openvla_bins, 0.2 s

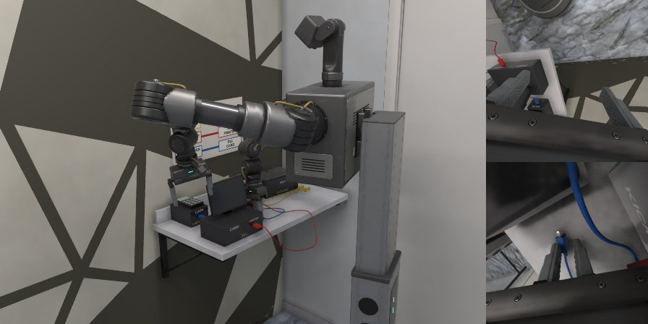R 69 226 2002, 15 99 5, -50 4 87, 20. L -164 113 1532, 9 87 49, -91 27 -32, 110. Base. Camera 784, -3 -96 -27

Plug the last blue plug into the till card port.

131 128 125 128 128 128 46 128 128 128 128 128 128 255 128 128 128
